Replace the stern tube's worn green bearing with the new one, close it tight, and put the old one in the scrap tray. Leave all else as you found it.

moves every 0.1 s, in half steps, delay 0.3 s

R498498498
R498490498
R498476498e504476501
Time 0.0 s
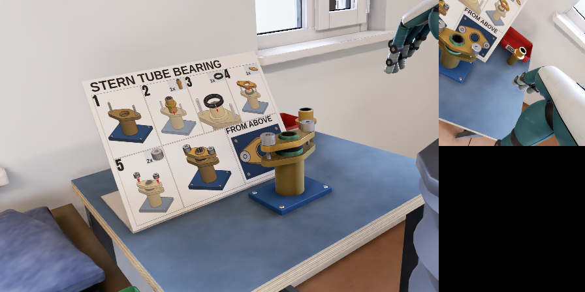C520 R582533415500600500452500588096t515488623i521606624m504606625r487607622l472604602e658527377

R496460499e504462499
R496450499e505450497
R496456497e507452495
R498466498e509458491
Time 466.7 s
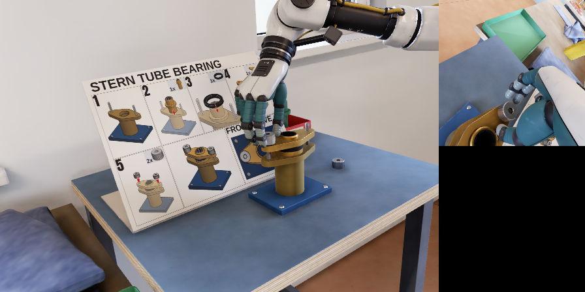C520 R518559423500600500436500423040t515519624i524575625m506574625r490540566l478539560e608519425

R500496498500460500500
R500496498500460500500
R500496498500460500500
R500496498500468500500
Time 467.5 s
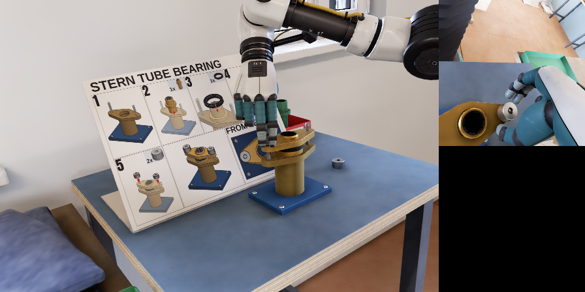C520 R517559423500600499489499401040t515519624i524575625m506574625r490540566l478539560e590523419

R502498498
Rt500505500i500496500m500495500
hold
R500496498i500496500m500495500
Rt500504500i500496500m500495500
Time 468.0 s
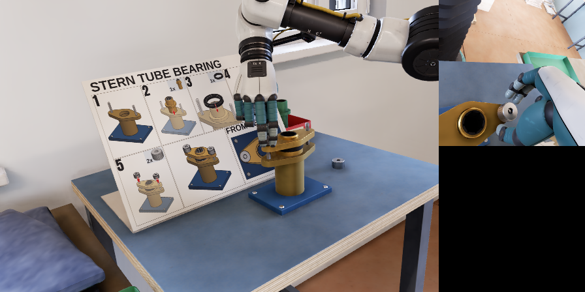C520 R518559422500600500489500401040t515519624i524575625m506574625r490540566l478539560e589523418

Rt500504500i500496500m500495500
Rt500504500i500496500m500495500
Rt500504500i500496500m500495500
Rt499500500i500496500m500500499
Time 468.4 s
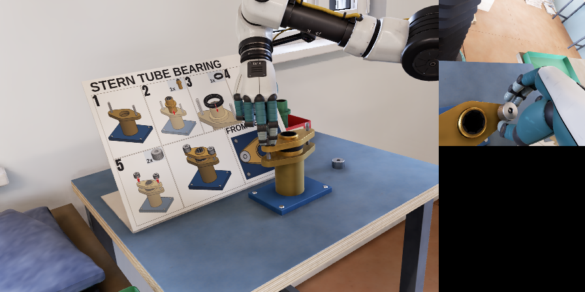C520 R518559423500600500489500401027t515525624i524569625m506567625r490540566l478539560e589523418

Ri500496501m500501500
Rt500504499i500499500m500497499
Rt501511497i499497498m500493498r500500498l501500498
Rt501514497i499496498m500493498r500500497
Rr500500497l501500497
Ri499495499m499493498r500500497
Rt501512497r500500497l501500497
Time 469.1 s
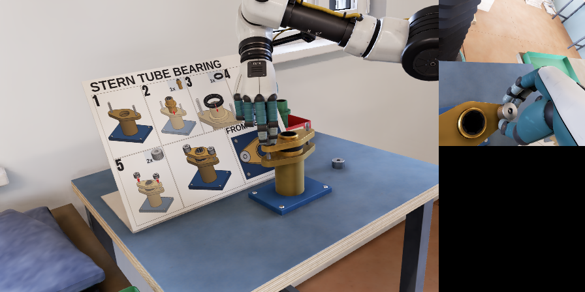C520 R518559423500600500489500401021t515528624i524565625m507564625r490540566l479539559e589523418

Rr500500497
Ri499494498r500500497l500500498
R500498498500508500500t501513496m500492497r500501497l500500498
R500498498500524500500l500500498
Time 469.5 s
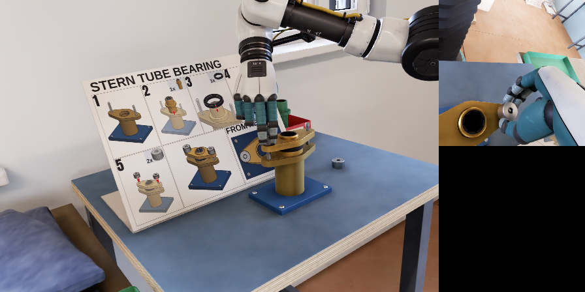C520 R518559423500600500489500401020t515529624i523565625m506564626r490540562l479539556e589523418

R502496498500536500500t501514496r500501498l500501498
R502496498500542502500
R500498498500542502500t502515496i499493498m500492497r499501499l500501499
R500498498500540500500t502516495m500491496l500501499
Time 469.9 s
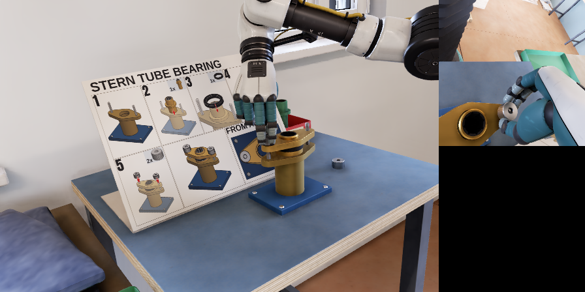C520 R517559423501600500482500402020t515529624i523564625m506564625r491540558l479539553e591523419

R500498498500540500500r499501499
R500498498500540500500r500501499l500501499
R500498498500540500500r500502499
R500498498500540500500
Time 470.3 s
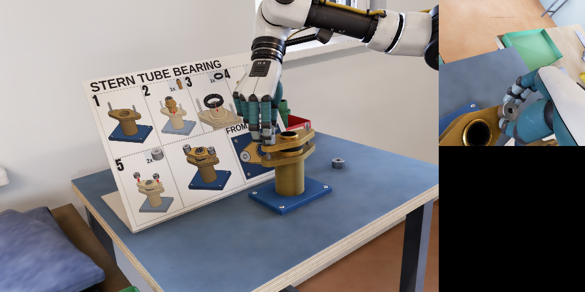C520 R518559423500600500457500410020t515529624i523564625m506564625r490541557l479540552e601521423

R500498498500540500500
R500498498500540500500
R500498498502540500500
R500498498502540500500
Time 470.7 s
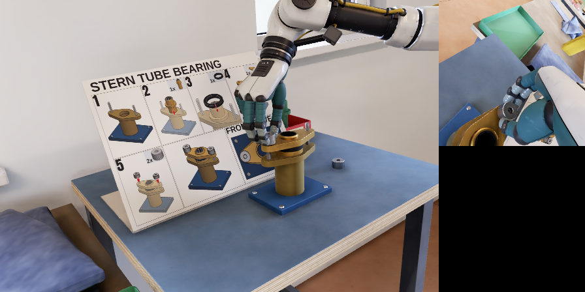C520 R518559423500600499430500429020t515529624i524564625m506564625r490543556l478542551e610519426

R500498498500540500500
R498498498500542500500
R498498498500542500500
R500498498502540500500
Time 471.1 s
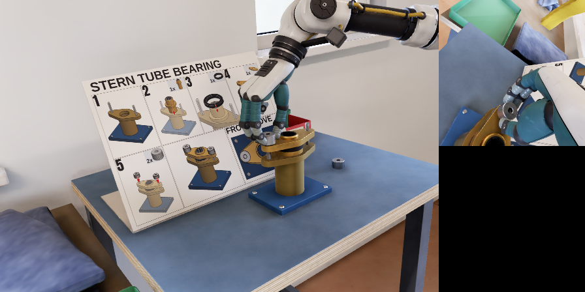C520 R518559423500600500414500448020t515529624i524564625m506564625r490543556l478542551e616518426

R500498498502540500500
R501498496500540500500
R501498496500540500500
R500498498500540500500
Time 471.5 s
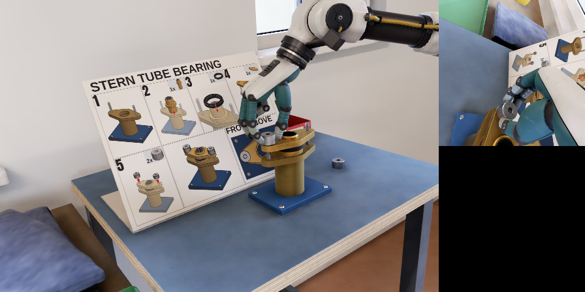C520 R518559423500600499402500479020t515529624i524564625m506563625r490543556l478542551e620521422

R498498498500540500500
R498498498502540498500
R499496496502540498500
R499496496500540500500
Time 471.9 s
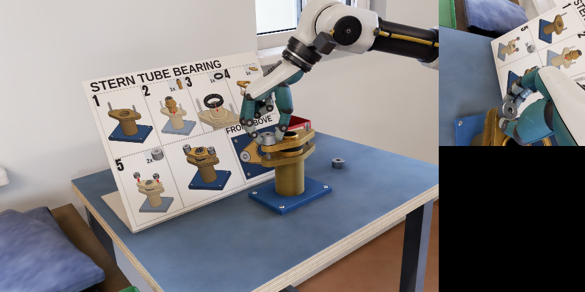C520 R518559423499600499400500509020t515529624i524565625m506564625r490543556l478542551e620528414

R498498498500540500500
R498498498502540500500
R498498498502540498500
R498498498500540498500
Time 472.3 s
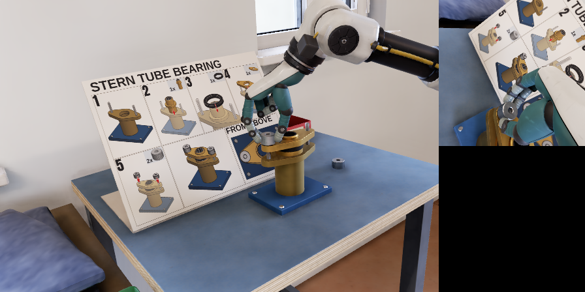C520 R518559422500600499407500537020t515529624i524564625m506564625r490543556l478542551e616537402

R498498500500540500500
R498498500500540500500
R498498498500540500500
R498498498500540498500
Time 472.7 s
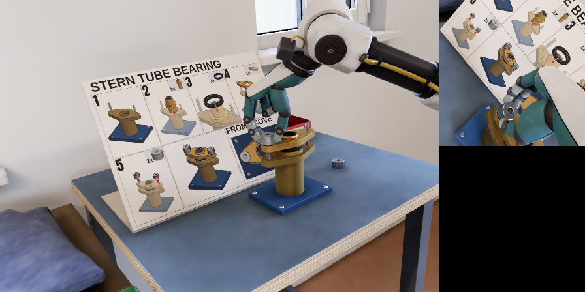C520 R518559422500600500422500562020t515529624i524564625m506564625r490543556l478542551e609542389

R498498498502540498500
R498498498502540498500
R498498500500542500500
R498498500500540500500
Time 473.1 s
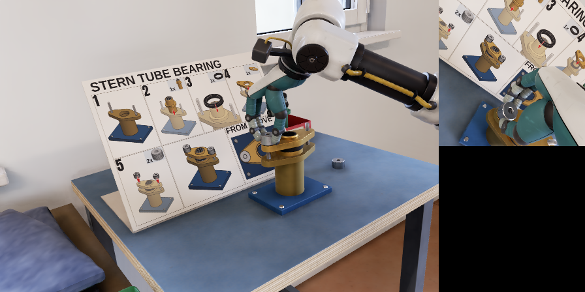C520 R518559422499600499440500580020t515529624i524564625m506563625r490543556l478542551e601544379

R498496498500540500500
R500496498500540500500
R500498500500540500500
R500498498502540498500
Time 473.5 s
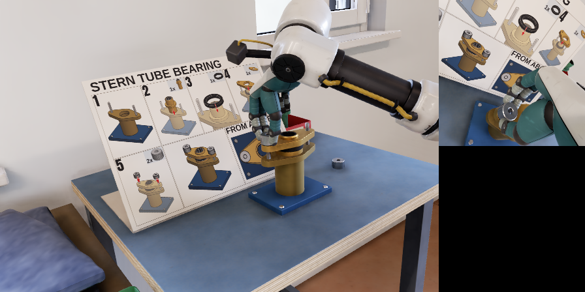C520 R518559422499600500466500594020t515529624i524564625m506563625r490543556l478542551e594544373

R500498498502540498500
R500498500500540500500
R500496500500532500500
hold
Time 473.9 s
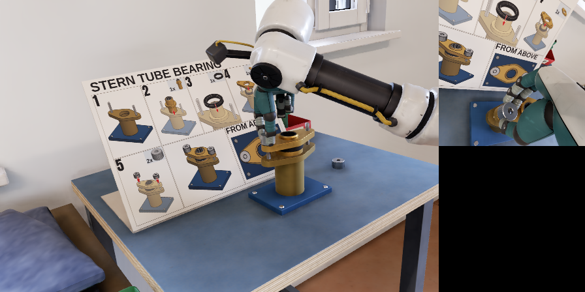C520 R518559422500600500498500600020t515529624i524564625m506563625r490543556l478542551e587543370

R500496500500504500500t503517495m499492497
hold
hold
Rt501509498i500497499m500496499
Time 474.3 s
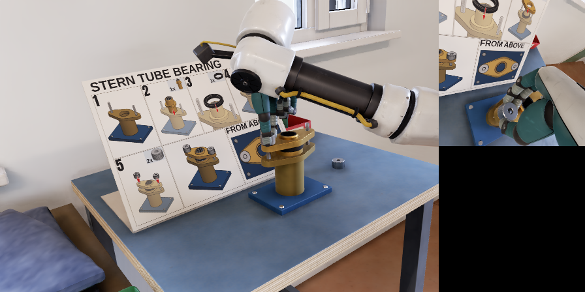C520 R518559422500600500520500598020t515529624i523564625m506563625r490543556l478542551e582542370

Rt499500500i500499500m501500500
Rt500498500i500502500m501502500
R500498498t500496500i500504500m500504500
Rt500493500i500510500m500510500r500499502l500499501
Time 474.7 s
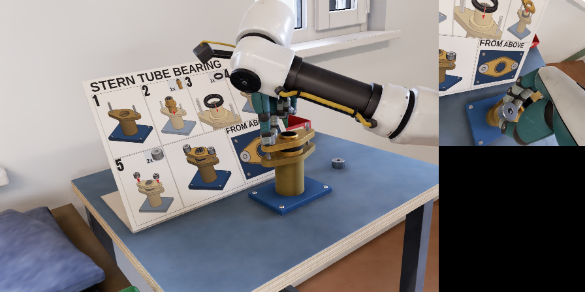C520 R518559422500600500520500598020t515528624i524564625m506563625r490543556l478542551e582542370

Rt500493500i500508501m500509500r500496504l501498505
Rt500496500r500499505l500499504
Rr500499503l501498504
Rr500501504l501499504
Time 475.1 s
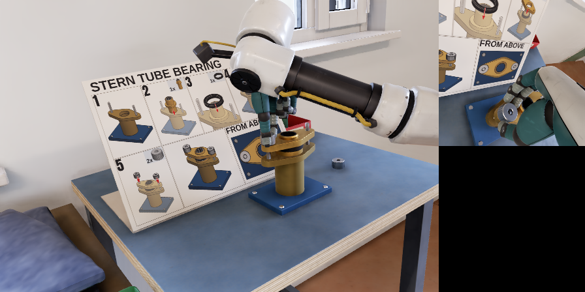C520 R518559423500600500520500598030t515523624i524569625m506568625r490543556l478541551e582542370

Rl501499504
Rr500500503
hold
Rr500500501
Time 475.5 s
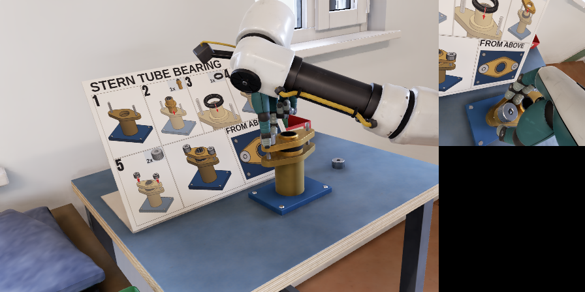C520 R518560423500600500520500598040t514519624i524574626m506574625r490541561l478539556e582542370

Rr500499501
hold
R500496498500492500500r500499501
R500496498500476500500
R500498498500464500500
R500498498500460500500
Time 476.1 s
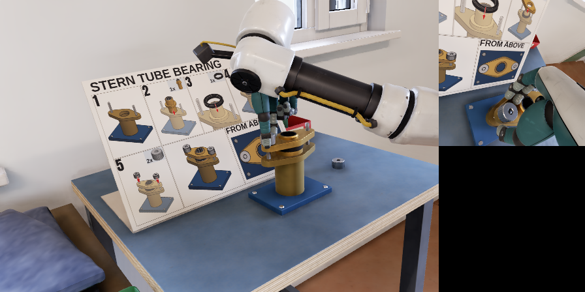C520 R518560422500600500520500598040t515519624i524574626m506574625r490540565l479539559e582542370

R500496498500460500500
R502496498500460500500
R500496498500460502500
R500498498500458502500
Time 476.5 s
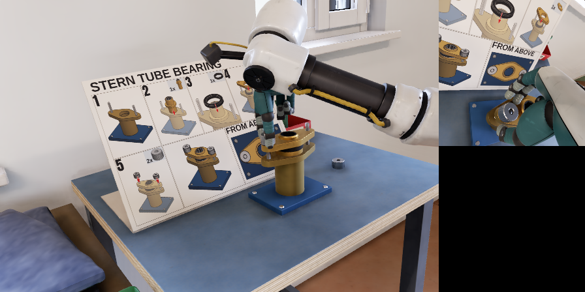C520 R517560423500600500498500600040t515519624i524574626m506574625r490540566l479539559e586543370

R500498498502460500500
R500496498502460500500
R500496498500460500500
R500498498500460500500
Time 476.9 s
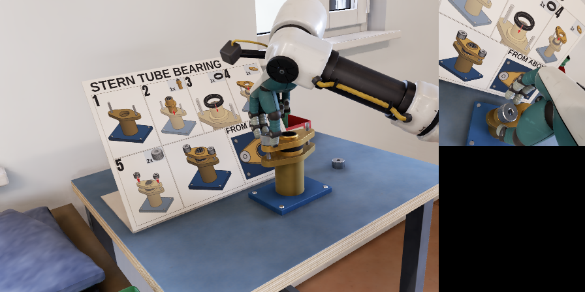C520 R518560423500600500469500595040t515519624i524574626m506574625r490540566l479539559e594544373

R500498498500460500500
R500498498500460502500
R500496498500460502500
R501496496500460500500
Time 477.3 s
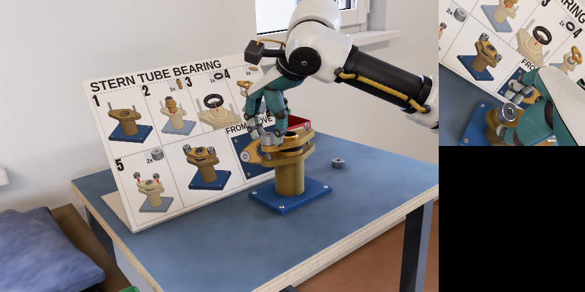C520 R518559423500600500446500584040t515519624i524574626m506574625r490540566l479539559e601544379

R501496496498460500500
R498496498498460500500
R498496498500460500500
R498498498500460500500
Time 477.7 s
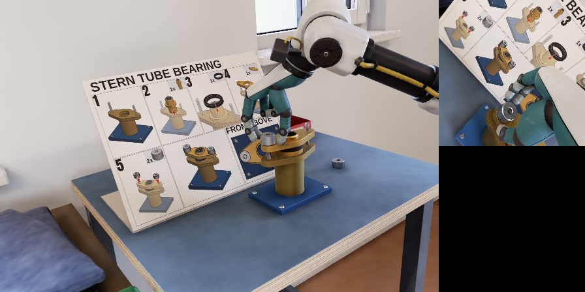C520 R518559423500600500421500562040t515519624i524574626m506574625r490540566l479539559e609542389

R500498498500460502500
R500498498500460502500
R500498498500460500500
R498498500498460500500
